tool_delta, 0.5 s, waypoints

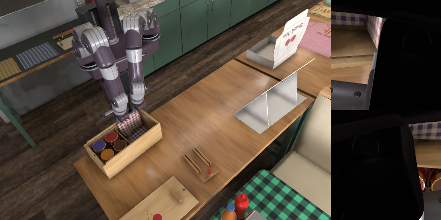R -339 943 865, -25 93 26, 63 36 -68, 2. L -260 945 935, -24 93 27, -63 -36 69, 3. Base. Camera 1092, -7 71 70, 99 10 0

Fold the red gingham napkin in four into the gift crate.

R499526515499500500498 L498476514501501500497 B500500500
